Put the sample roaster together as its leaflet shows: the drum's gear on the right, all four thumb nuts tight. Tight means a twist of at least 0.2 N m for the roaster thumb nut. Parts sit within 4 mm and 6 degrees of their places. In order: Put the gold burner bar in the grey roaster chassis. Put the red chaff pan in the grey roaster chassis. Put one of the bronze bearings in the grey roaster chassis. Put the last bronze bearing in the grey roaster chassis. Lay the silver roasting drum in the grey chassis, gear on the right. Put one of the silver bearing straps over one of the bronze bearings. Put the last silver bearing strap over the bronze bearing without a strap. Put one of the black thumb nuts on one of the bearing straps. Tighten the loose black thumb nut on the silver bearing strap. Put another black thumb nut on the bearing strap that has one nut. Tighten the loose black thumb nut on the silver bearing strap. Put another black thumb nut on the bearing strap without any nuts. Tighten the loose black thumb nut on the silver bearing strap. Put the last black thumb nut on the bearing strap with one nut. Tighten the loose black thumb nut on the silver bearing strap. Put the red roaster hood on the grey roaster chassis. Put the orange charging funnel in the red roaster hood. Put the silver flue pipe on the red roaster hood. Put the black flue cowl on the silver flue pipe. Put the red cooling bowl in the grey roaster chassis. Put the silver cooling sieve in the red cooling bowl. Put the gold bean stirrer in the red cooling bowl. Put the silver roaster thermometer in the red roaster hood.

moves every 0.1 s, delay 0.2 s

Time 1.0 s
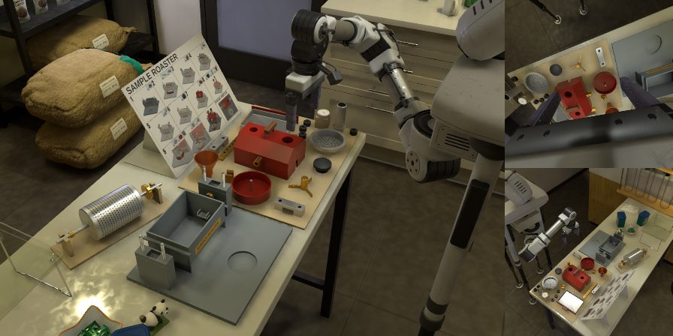C538 R533665516500600500445500417110e588645577

hold
R500497500
R500491500e500491500
R500483500e500483500
R500477500e500478500
R500475500e500477499
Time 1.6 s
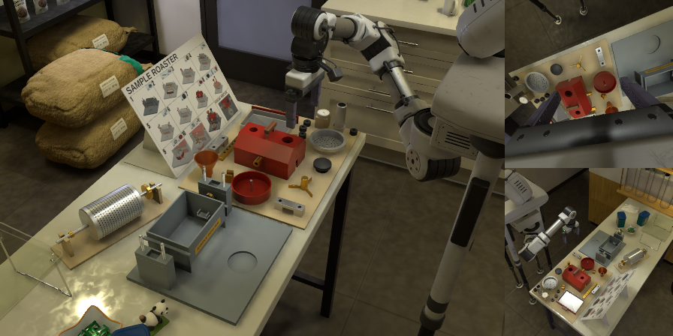C538 R533662516500600500445500417110e587643577

R500477500e500478499
R500480500e500480500
R500481500e500480500
R500482500e500481501
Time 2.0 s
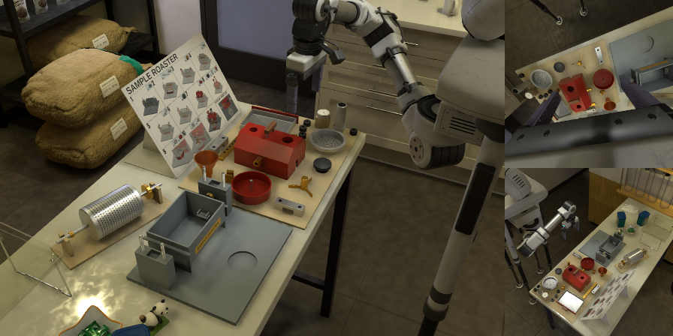C538 R533652516500600500445500417110e588633577

R500487500e500483502
hold
R500499500
hold
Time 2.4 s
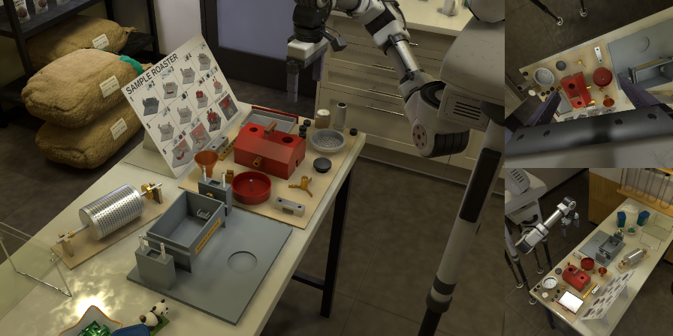C538 R533645516500600500445500417110e588625577

hold
hold
R500494500
R499488501500501500500
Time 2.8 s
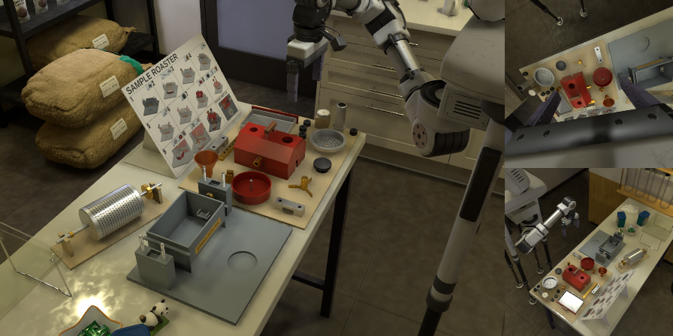C538 R533645516500600500445500417110e588625577

R496488506500504500500
R492493514499508499500
R486505525499515498500
R481516534498521498460
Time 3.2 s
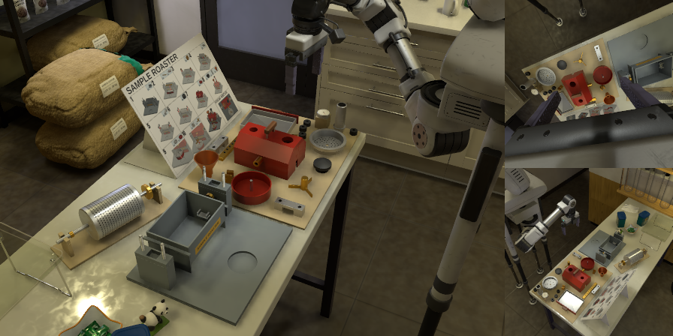C538 R532641517500600500441500419110e588623576

R477524540498524498460
R474528543498526498460
R473530544498527499460e509511508
R474531544498527499460
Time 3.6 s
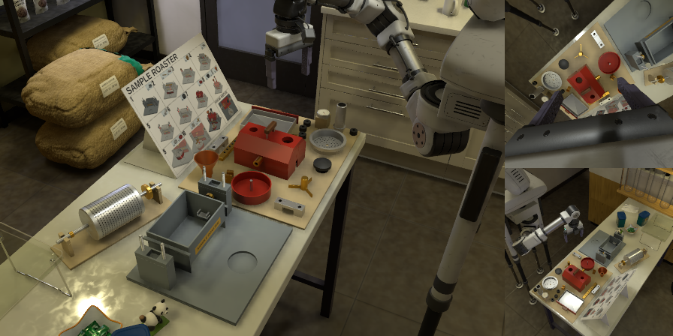C538 R524649533503600496419500442093e591626579

R475531545497527500465
R474532546497526500500
R474534545497526500500
R475536541498525500500
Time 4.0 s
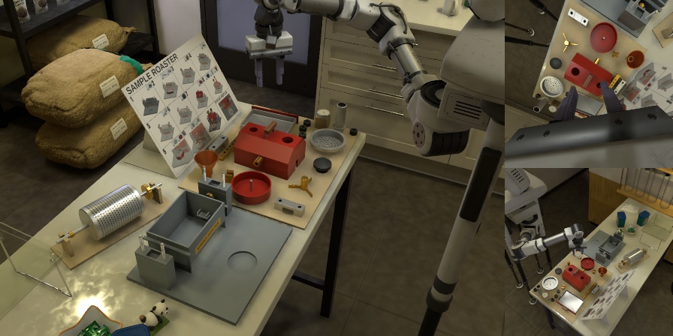C538 R513662553502599490402500479037e593632582

R475539539498524501500
R475543537498522501500
R476546533498520501500
R478548529499518501500
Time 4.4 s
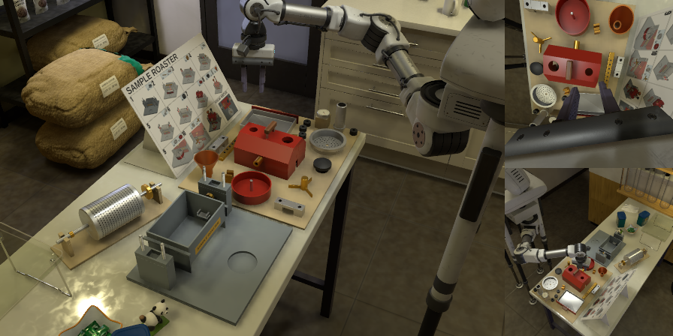C538 R502679571498599486401501516036e591640585

R483551525499516501500
R487553519499513502500
R492551513500508502500
R495545507500504501500
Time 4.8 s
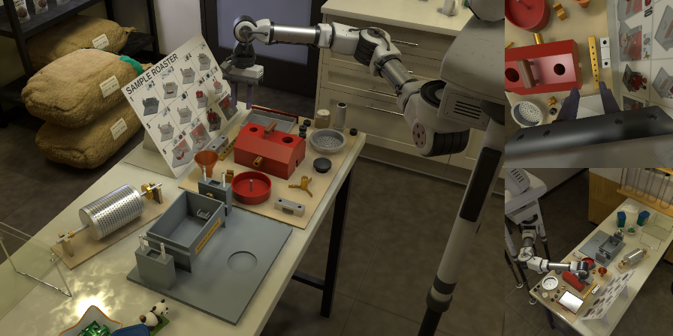C538 R494700583494599484409501541036e587651587

R497532502
R499520500500501500500
R500509500
hold
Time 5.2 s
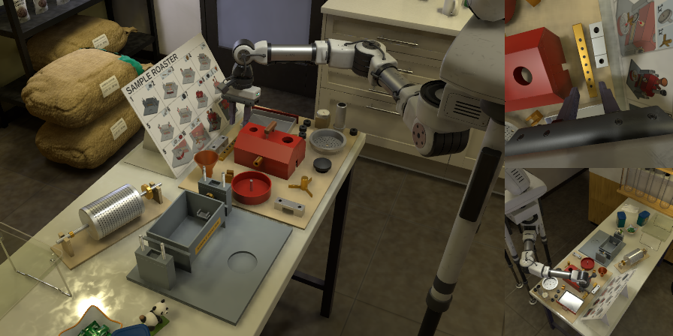C538 R492717586492598484411500546036e587661588

hold
hold
R499505501
R499511502
R499519502501500501500
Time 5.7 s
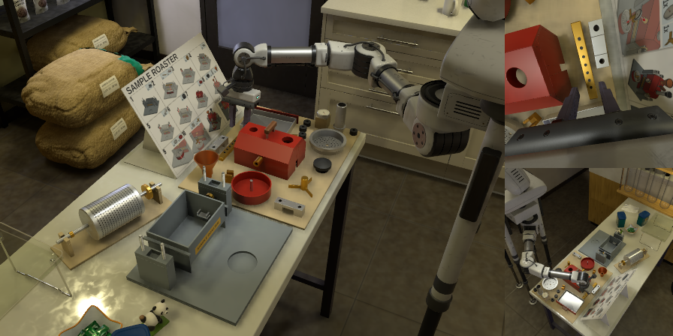C538 R492719586492598484412500547036e587662588

R500523502
R501520500500500500500
R500513500
R500506500
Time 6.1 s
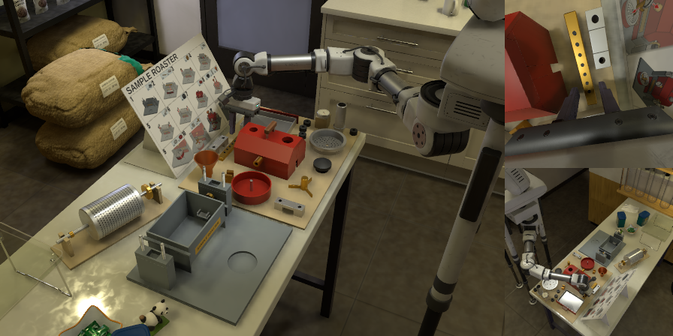C538 R492727587491598485412499547036e587665588

R500502500
hold
R500500500500500500464
hold
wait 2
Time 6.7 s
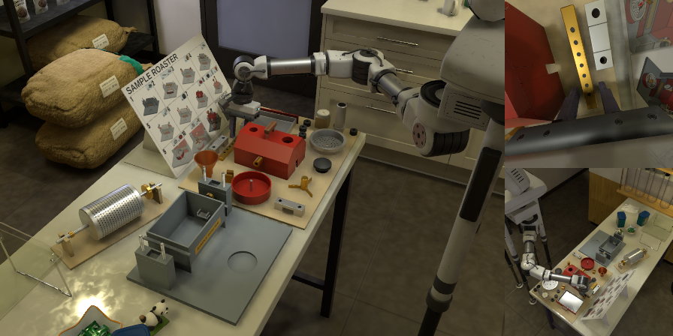C538 R492730587492599485412500547036e587667588

hold
hold
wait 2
R500493500
R500484500
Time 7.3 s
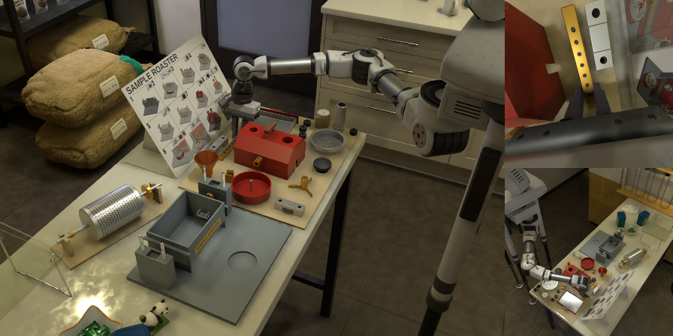C538 R492730587492599485412500547019e587667588

R499468498
R497455494
R495449483
R494450472500500501500
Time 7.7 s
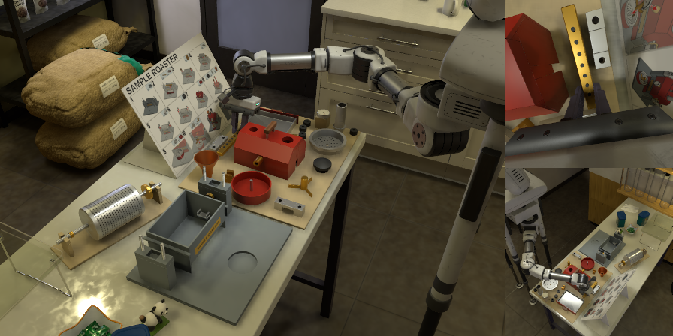C538 R492723587492599485412499547019e587663588

R492456461500499502500
R491464453500499502500
R488472448501500501500
R486478445501500502500
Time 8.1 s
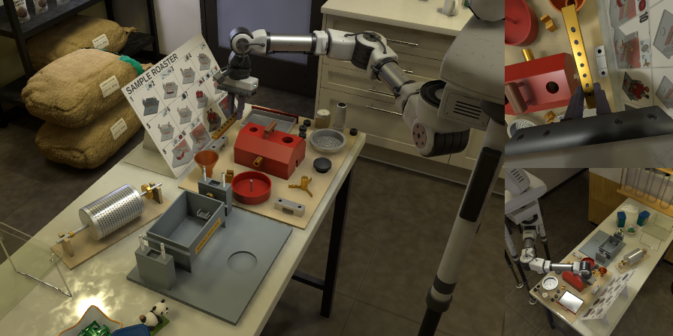C538 R489702575490598485411498546019e585653586

R485483443
R485487442500500502500
R487490440500500502500
R488491440501499502500
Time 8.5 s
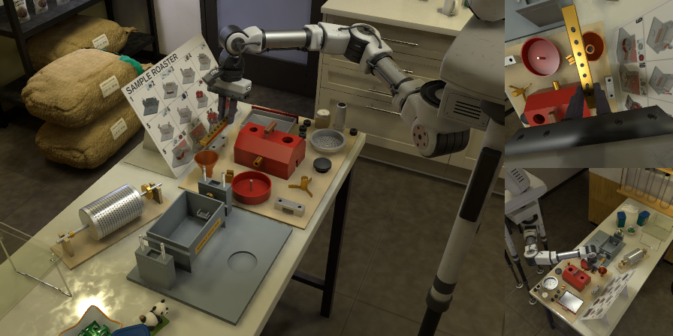C538 R483692552488598487411495546019e577646581

R487493441501499503500
R486495441
R486497441500500502500
R485501440501500502500
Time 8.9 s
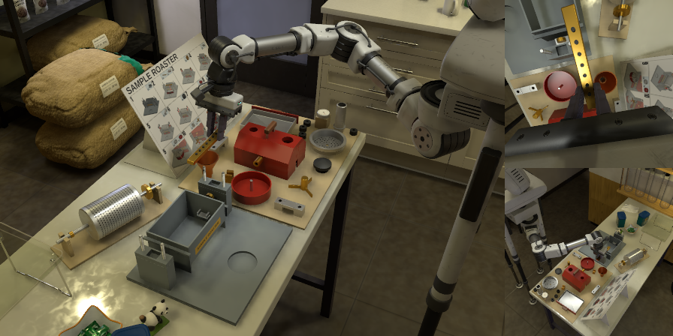C538 R477688525485598489411491545019e565641573

R486507440501500503500
R488514443
R491524455500499502500
R493530469
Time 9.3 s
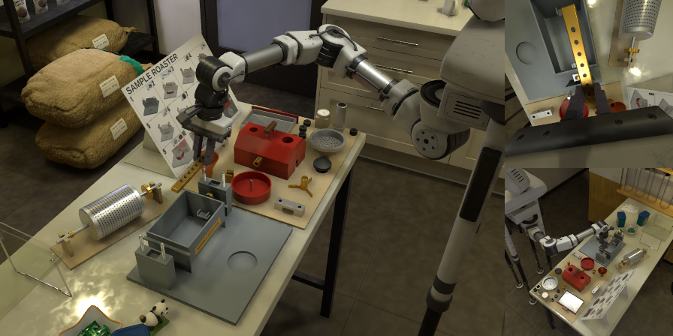C538 R470689499482598491412488545019e551639561

R496527484
R499520495
R500513500
R500509500
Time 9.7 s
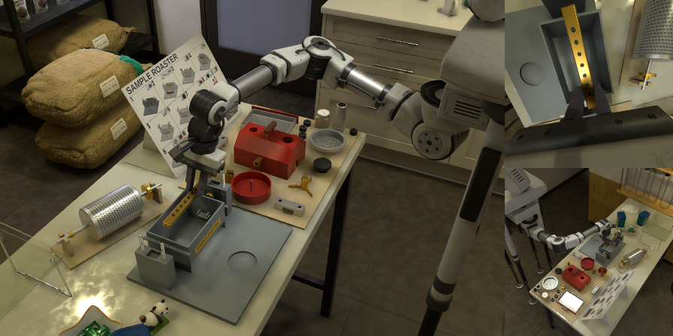C538 R467700484481598491411487545019e543643553

R500505500
hold
hold
R500502500
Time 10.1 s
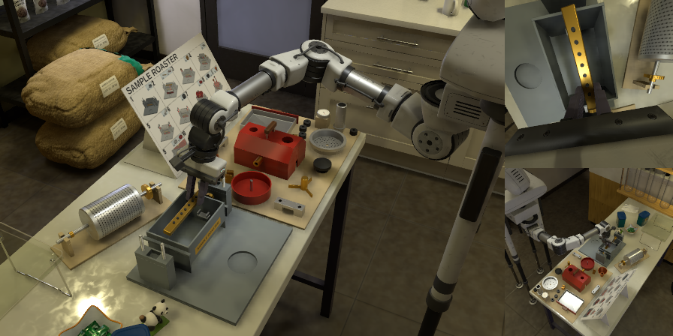C538 R467705484481598491411487544019e543645553

R499504500
R499507500
R499510500
R500517499
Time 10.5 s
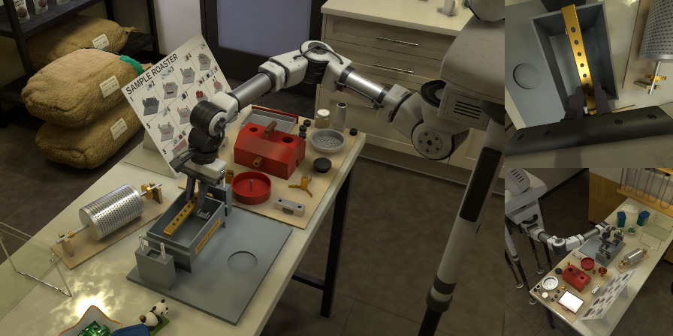C538 R466706484481598491411487545019e543646553

R500523499
R500522500
R501517500
R501511500
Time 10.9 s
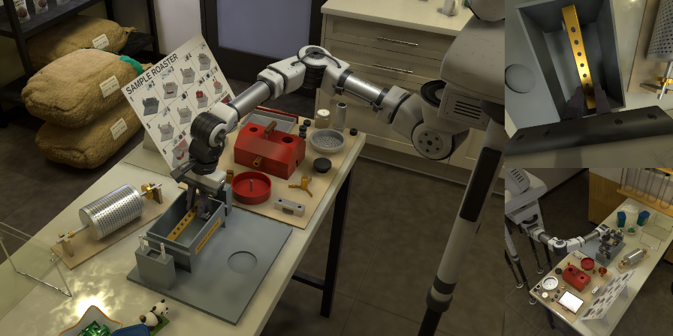C538 R466714484481598491411487545019e542649553

R500507500
R500503500
hold
hold
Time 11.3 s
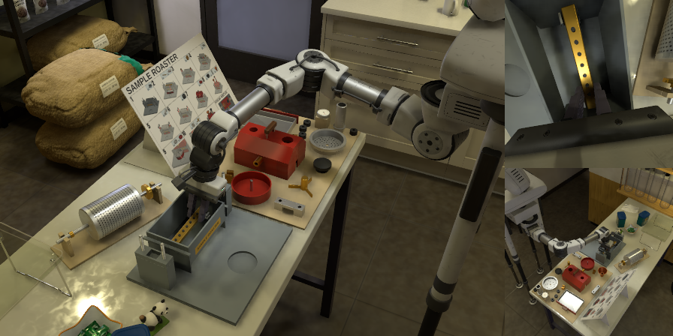C538 R466719484481598491411487545019e541652553

R501500499
hold
R500500500499500498500
R500501500498499496500
R500503500497500494500
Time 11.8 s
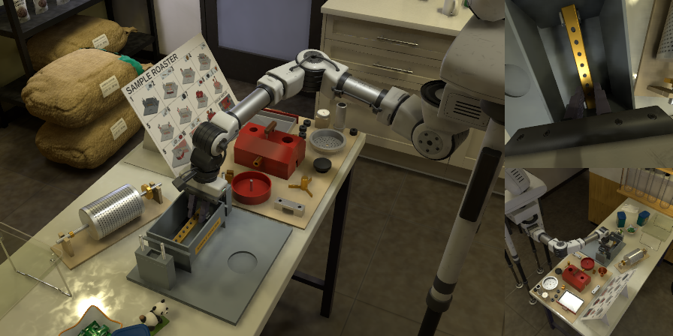C538 R467719484481598490411487545019e541652554

R500505500497500493500
R499507500497500493500
R499508501
R499509501
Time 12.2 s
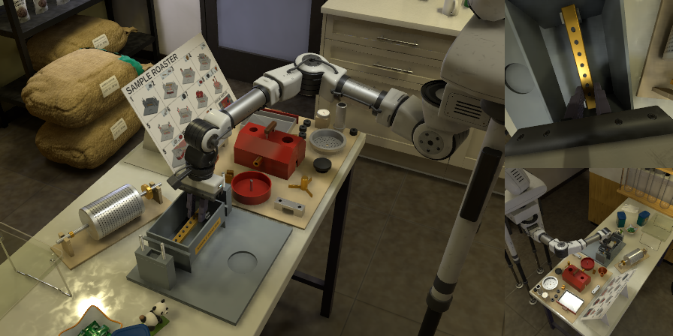C538 R467719484489598486410497544019e540654552

hold
hold
R499505501
R499499500
R499492500
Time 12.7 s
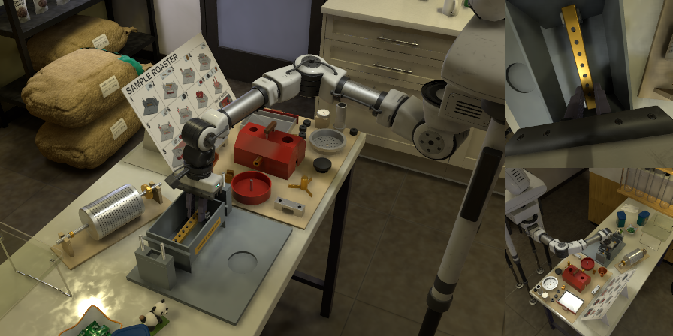C538 R467719484491598485410499544019e540655552

R500485500
R500481500
R500482500
R500483500
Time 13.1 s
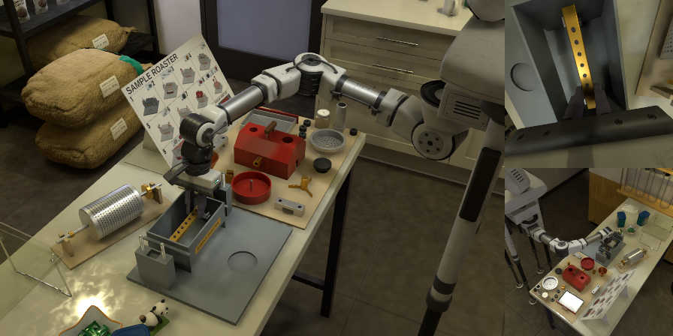C538 R466715484492599485410499545019e540654552

R500483501
R500484501500500502500
R500488501502500504500
R500492500504500507500
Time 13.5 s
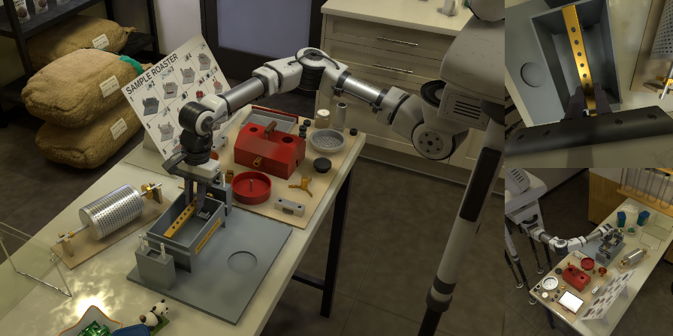C538 R466707484491599485410499544019e540650551

R501496500504500509500
R501499500503500506500
R500499500501500502500
hold
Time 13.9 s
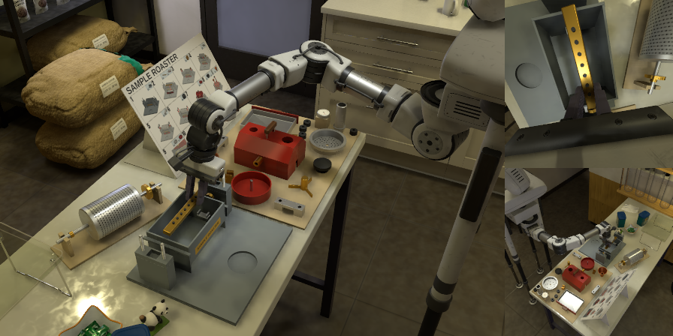C538 R467705484481598491411487544019e542646553

hold
R501503500
R501506500499500500500
R501508500
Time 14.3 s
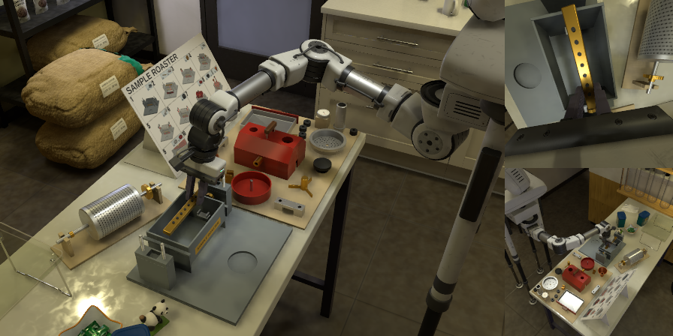C538 R466705484481598491411486544019e543645553

R500510500
R500518500
R500524500
R500524500
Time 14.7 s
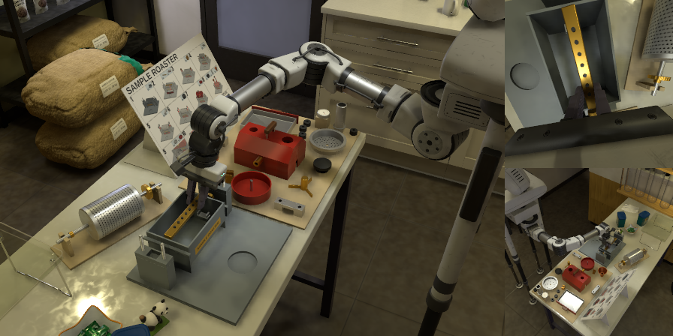C538 R467709484481598491411487544019e543647553

R500518500
R501512500
R501507500
hold
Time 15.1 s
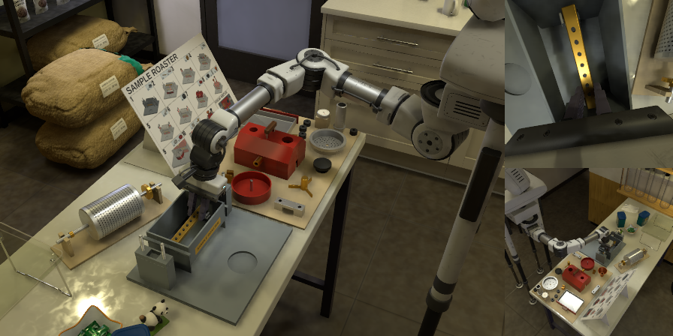C538 R467719484481598490411487544019e542651554

hold
R501502500
hold
R501502500499501499500
R501503500499501497500
R501504500498500495500
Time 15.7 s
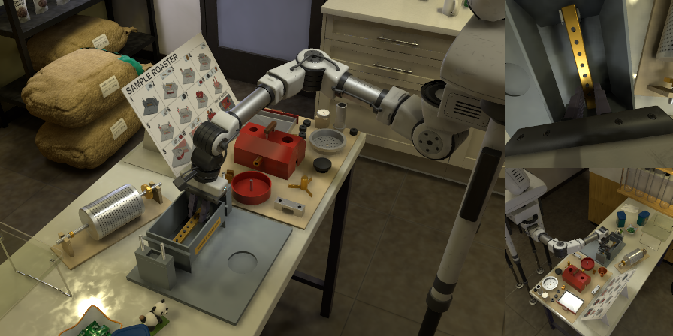C538 R467719484480598491411486544019e542652554

R501505500497500494500
R500507500496500493500
R500509500496500492500
R500510500
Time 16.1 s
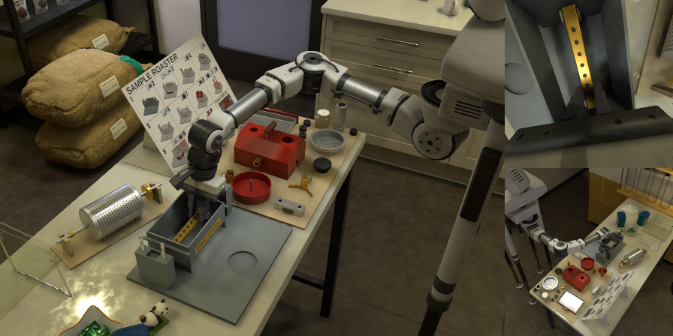C538 R467719484487598487411493545019e541653553

R499511500
hold
hold
R499507501
R499502501
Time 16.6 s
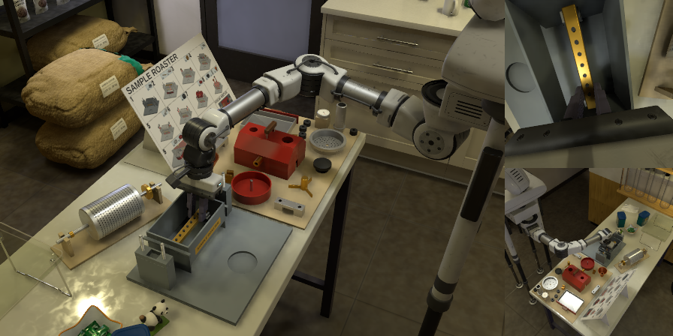C538 R467719484491598485411499545019e540655552

R499495501
R499488501
R501482500
R501482499
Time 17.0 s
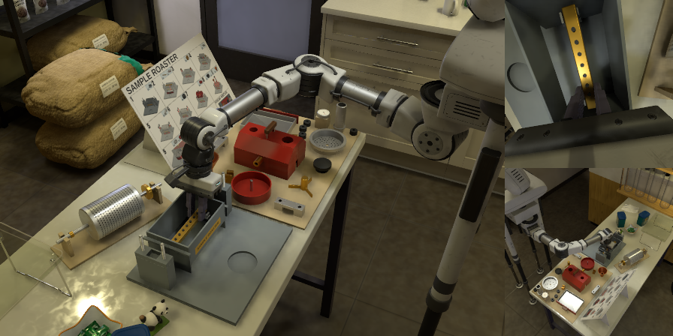C538 R467718485492599485411500545019e540655552

R500484499
R500484500
R500484500501500502500
R500486500502500504500
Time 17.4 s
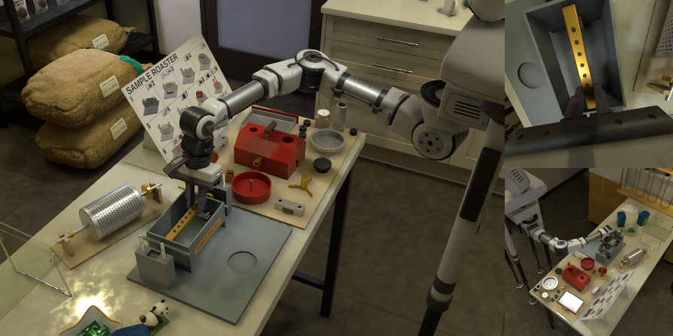C538 R467711484492599485411500545019e540651552

R501491500503500507500
R500495501504500509500
R500498500503500506500
hold
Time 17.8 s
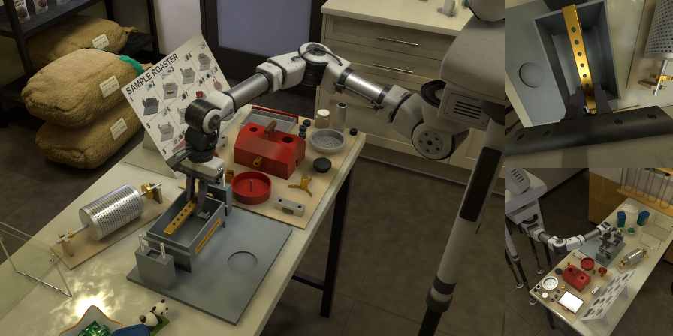C538 R467706484485598489411491545019e542647552

hold
hold
R500502500
R500505499
R500508499499500500500
